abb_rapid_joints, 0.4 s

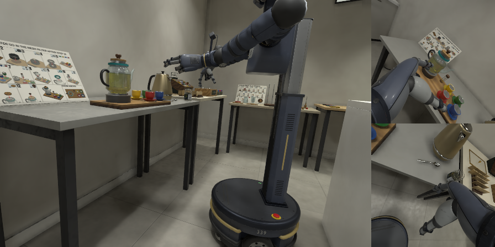R joints 69 56 -77 144 56 -107 113, 360 -201 946, -18 11 -98, 83 -52 -21, 96, tips 15 -12 123, 24 106 124, 6 106 126, -10 40 66, -22 40 59. L joints 53 84 -86 136 152 47 6, 498 250 1018, 66 -70 -26, -72 -69 1, 96, tips 15 13 123, 24 -105 124, 7 -106 125, -10 -40 66, -21 -39 59. Torso joints 697. Base. Camera 318 1239 931, 12 -98 -19, -99 -13 7
T_ROB_R: MoveAbsJ [68.7,56.0,-77.4,143.8,56.1,-107.3,113.2], vmax, fine, tool0;
T_ROB_R: g_MoveTo 96.0;
T_ROB_R: Set_thumb [14.7,-11.8,123.1];
T_ROB_R: Set_index [24.0,105.8,124.2];
T_ROB_R: Set_middle [6.3,106.4,125.5];
T_ROB_R: Set_ring [-10.0,40.4,66.2];
T_ROB_R: Set_little [-21.7,39.5,59.4];
T_ROB_L: MoveAbsJ [53.0,83.6,-85.6,135.9,152.1,46.9,5.7], vmax, fine, tool0;
T_ROB_L: g_MoveTo 96.0;
T_ROB_L: Set_thumb [14.7,12.7,122.8];
T_ROB_L: Set_index [23.9,-105.3,124.4];
T_ROB_L: Set_middle [6.7,-106.5,125.3];
T_ROB_L: Set_ring [-10.0,-39.8,66.5];
T_ROB_L: Set_little [-21.2,-39.0,59.2];
Set_torso [696.9];
Set_base [0.0,0.0,0.0];

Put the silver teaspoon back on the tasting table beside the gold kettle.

Stop;
